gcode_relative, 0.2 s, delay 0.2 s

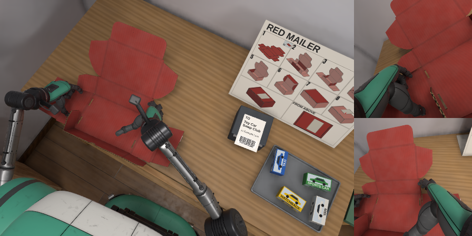R 417 170 115, -21 68 -70, 89 -16 -43, 96, tips 15 -36 106, 21 130 107, 3 130 108, -12 131 105, -31 125 83. L 406 427 16, 0 -16 -99, -100 -4 0, 57, tips 15 2 125, 15 -95 125, 6 -44 74, -10 -40 66, -21 -39 60. Base. Camera 200 -77 960, 31 13 -94, 43 -90 2

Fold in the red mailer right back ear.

T1 G91 G1 X0.0 Y0.0 Z0.0 A0.0 B0.0 C0.0 S95.8
T2 G91 G1 X0.0 Y0.0 Z0.0 A0.0 B0.0 C0.0 S42.0
T2 M100 (thumb) 0.0 -1.0 -1.0
